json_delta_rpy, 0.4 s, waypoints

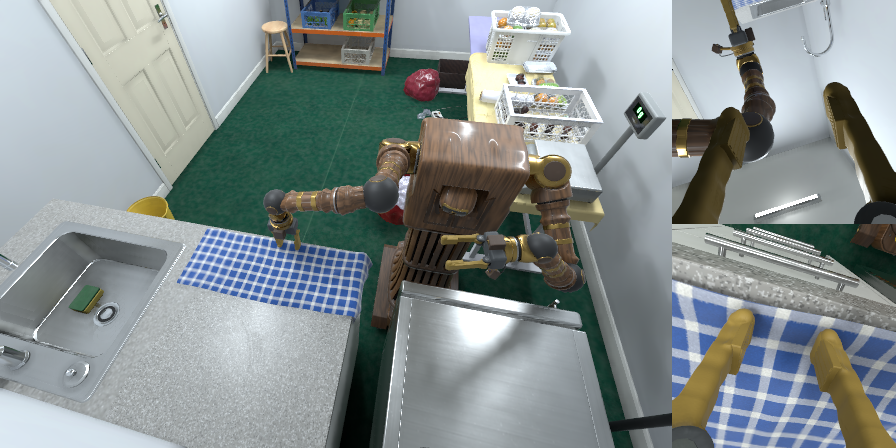R 359 -538 939, 0 1 -100, -2 100 1, 46. L 410 -54 1120, 17 -98 -14, 98 17 2, 60. Camera 876 -213 1796, -58 -17 -79, -23 97 -4

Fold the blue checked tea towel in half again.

{"right": {"position": {"x": 0.1, "y": 0.5, "z": -15.8}, "rotation": {"roll": 0.0, "pitch": 0.1, "yaw": 0.0}, "grip": 0.38}, "left": {"rotation": {"roll": -0.1, "pitch": 0.8, "yaw": 0.1}}}
